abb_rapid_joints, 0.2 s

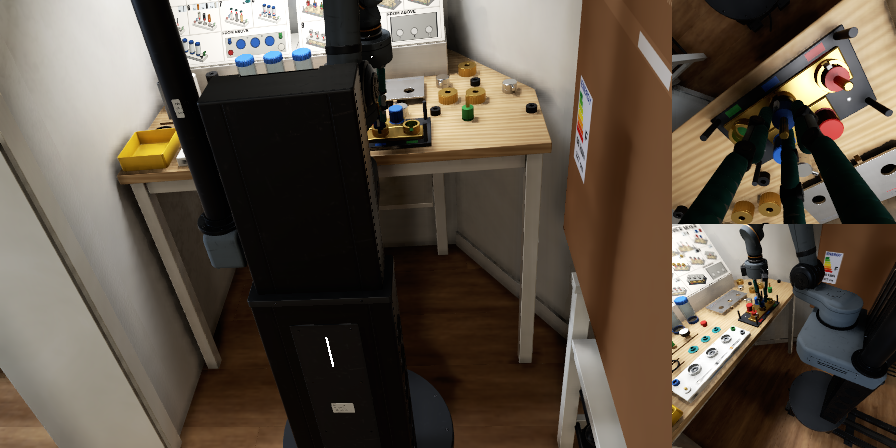R joints 19 -13 10 134 -11 41 -25, 455 -78 901, 0 0 -100, -13 99 0, 28. Torso joints 712. Base. Camera -930 -234 1632, 78 18 -60, 11 -98 -15
MoveAbsJ [19.3,-13.2,10.1,134.4,-10.6,41.3,-24.5], vmax, fine, tool0;
g_MoveTo 28.5;
Set_torso [711.7];
Set_base [0.0,0.0,0.0];

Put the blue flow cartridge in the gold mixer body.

MoveAbsJ [19.2,-13.0,10.8,134.7,-10.2,40.1,-23.9], vmax, fine, tool0;
g_MoveTo 23.8;
